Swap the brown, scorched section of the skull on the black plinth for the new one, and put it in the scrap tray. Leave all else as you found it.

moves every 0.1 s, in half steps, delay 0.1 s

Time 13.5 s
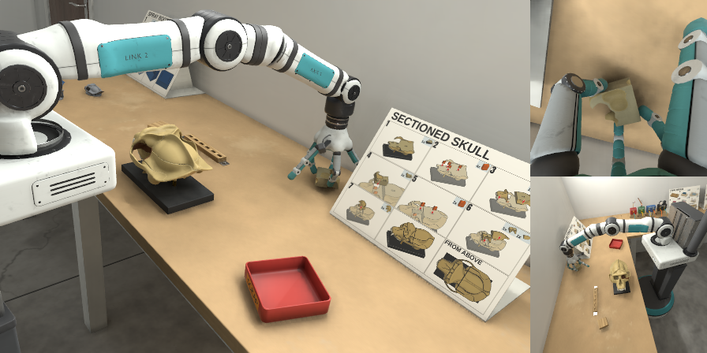C527 R555637530500600500483500599067t500461646i610464632m524533646r474537647l394466635e477542472

R498464497i494502505m493492497r509486496l505501504
R498472497i494502505m493494498r510486495
Ri494502505l501500501
R499492498i494502504m493495498
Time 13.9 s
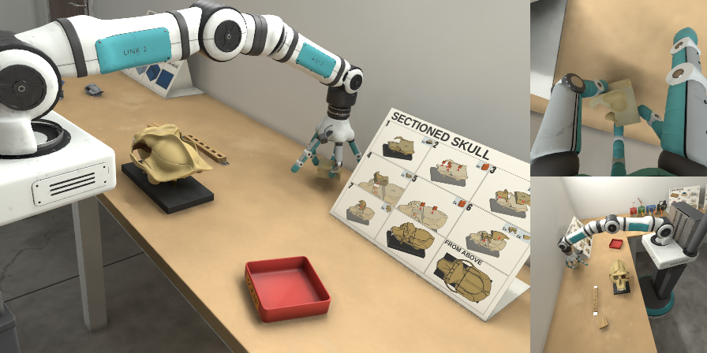C527 R555631530500600500483500599066t500461646i603466638m524531646r473537647l399467639e476539471

R498498497i497501502m492495498l501501501
hold
Ri497501502
R493496498500504500500
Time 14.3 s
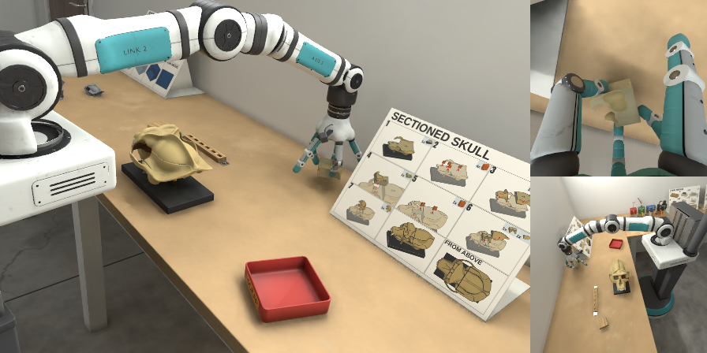C527 R555631530500600500483500599066t500461646i599468640m523531646r473537647l400468640e476539471

R485496496500510500500
R475496496500516500500m492495497r511486495
R466494495500522500500
R456492495500530500500m491496497
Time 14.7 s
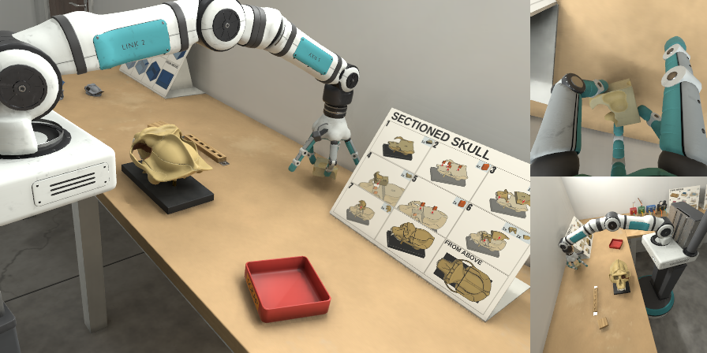C527 R551630529500600500495500600066t500461646i596469642m523531646r473537647l400468640e474531471

R448492493500536500500
R441492491500542500500
R436490487500548500500
R439492481501554502500
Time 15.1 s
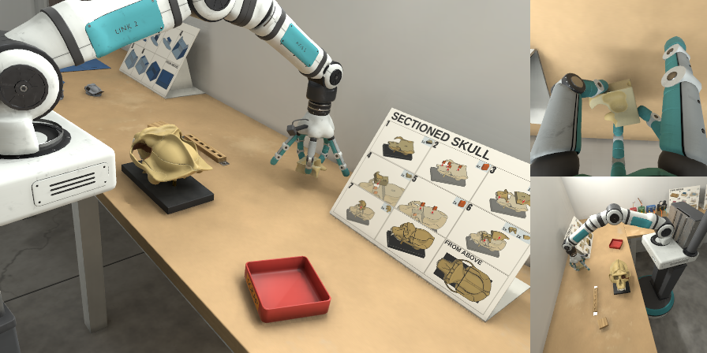C527 R540629528501600500521500598066t500461646i596469642m522532646r473537647l400468640e470521471

R446494470501556502500
R456496458500556500500
R468496449500556500500m492496498r513486494
R478498439500556503500
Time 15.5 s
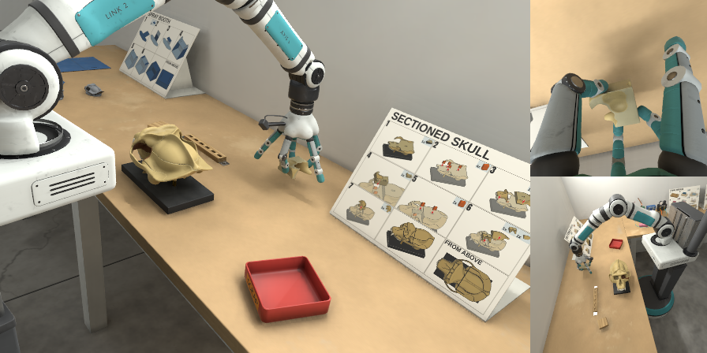C527 R528629520501600501564499577066t500461646i596469642m522532646r473537647l400468640e463507467

R484500435500556503500
R486502433500556500500
R486500433500558500500
R486500433500556500500
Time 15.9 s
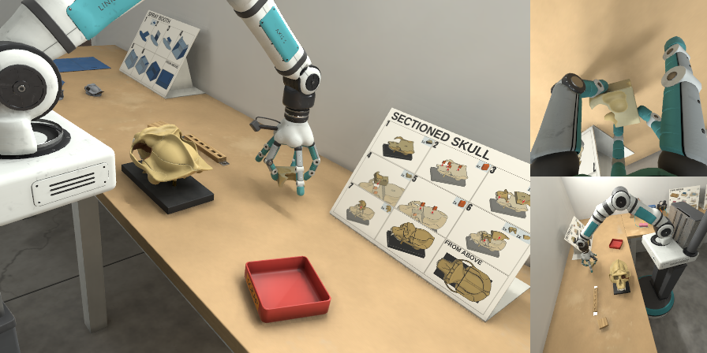C527 R525629506501600500590499543066t500462646i596469642m523532646r473537647l400468640e462500460

R487500432500556500500t499512497m491497498
R487502432500556500500
R486500433500556500500
R487500438498552501500
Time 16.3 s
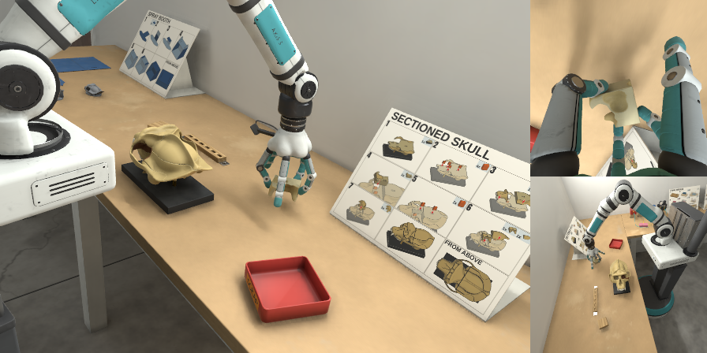C527 R522630492501600500600499501066t500462646i596469642m522532646r473537647l400468640e461494454

R489500444500548500500
R490502450500540500500
R491504457500534500500
R492514469500526500500
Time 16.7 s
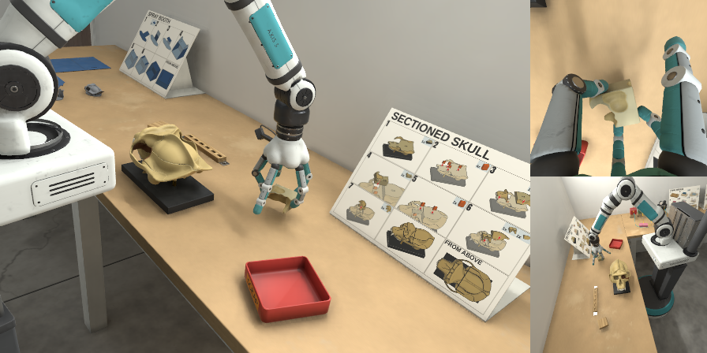C527 R520631481501600500595499470066t500462646i596469642m522532646r473537647l400468640e460491449

R495526479500518500500t499511496r514486495
R497532490
R498532494500502500500
R499524498
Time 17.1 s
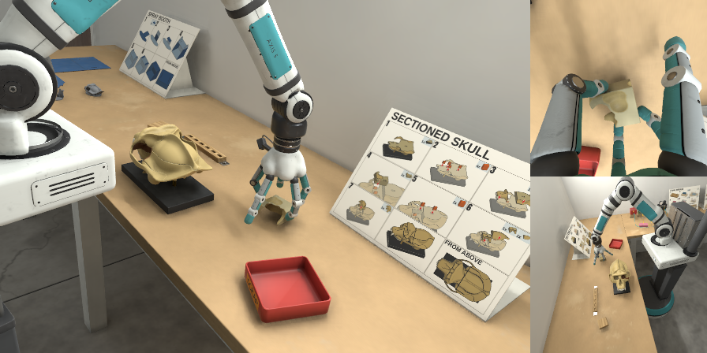C527 R519636478501600500593499462066t500462646i596469642m522532646r473537647l400468640e462493449

R499514498
hold
hold
R499498498
hold
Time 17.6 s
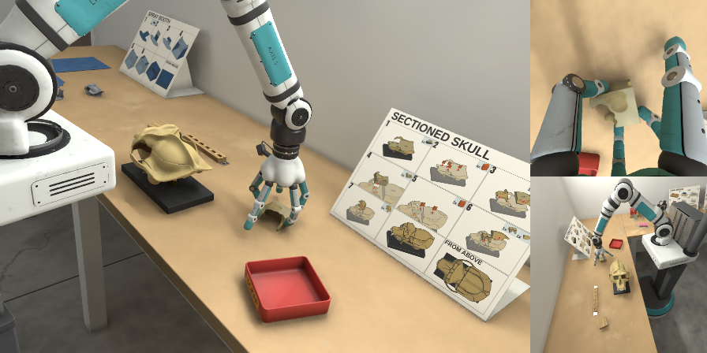C527 R519639478501600500593499462066t500462646i596469642m522532646r473537647l400468640e464495450

Rt499508498m494497499r511489496
Rt500503499m498499499r504496499
Rt500499500m500501500r499500500
Rm500501500r499500500
Rt500499500m500501500r500501500
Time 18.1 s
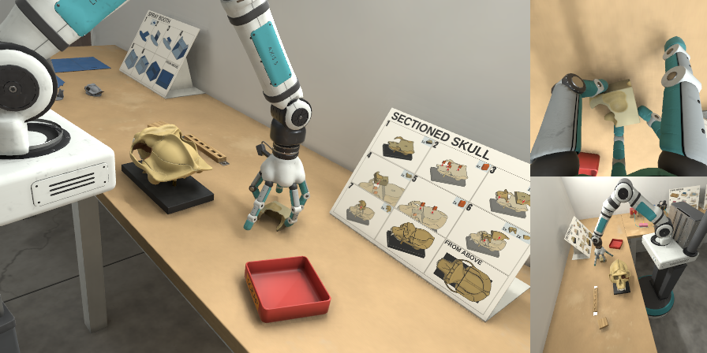C527 R519639478501600500593499462069t500460647i596469642m523533646r472539647l400468640e464496450

Rm501501500r500501500
Rt500497500m502503500r499502500
Rt500491500i505498496m504506500r496505500l496499497
Rt500488500i509497494m506508500r494507500l492497493
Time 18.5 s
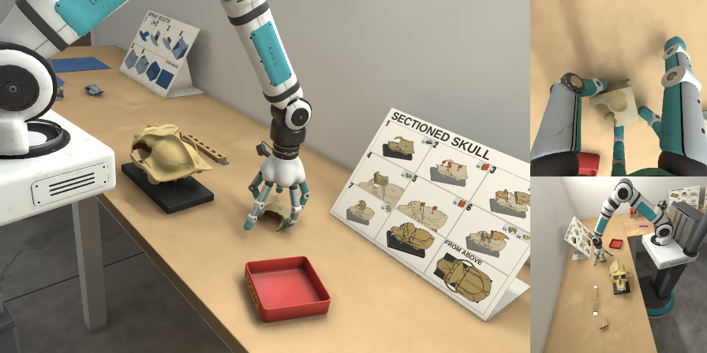C527 R519639478501600500593499462075t500456647i597468642m525536646r471541647l400468640e464496450

Rt500490500i513496490m506508500
Rt500494500r497503500l494498495
Ri508498493m503503500r500501500l494498495
Rr501499500l495498496
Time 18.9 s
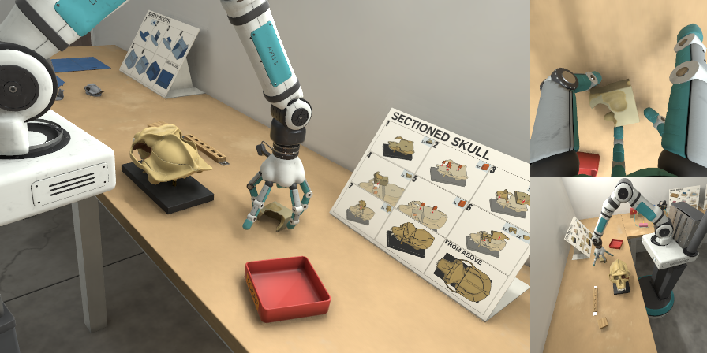C527 R519639478501600500593499462093t500446647i609464632m531543646r467546647l396466637e464496450

Rr501498500l491497492
Ri502499498r501498500
Rl496499497
R499496498r501499500l497499497
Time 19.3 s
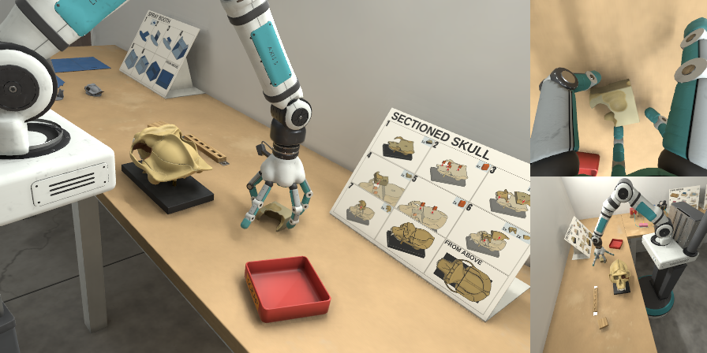C527 R519639478501600500593499462092t500446647i612464630m531544646r467545647l389464631e464496450

R499488498
R499476498
R499468498
R499464498
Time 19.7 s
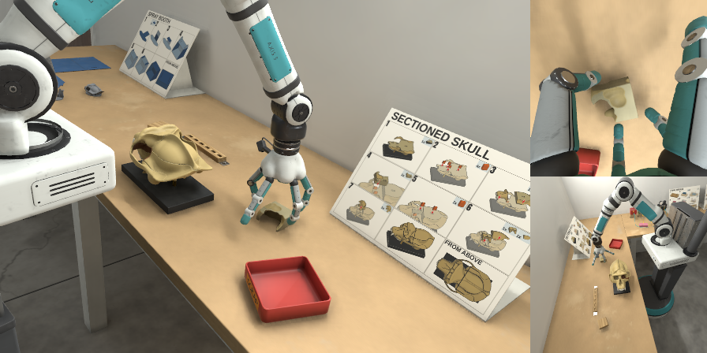C527 R519635478501600500593499462092t500446647i612463629m531544646r468544647l387463629e462493449

R499452498
R499438498
R499424498
R499416498
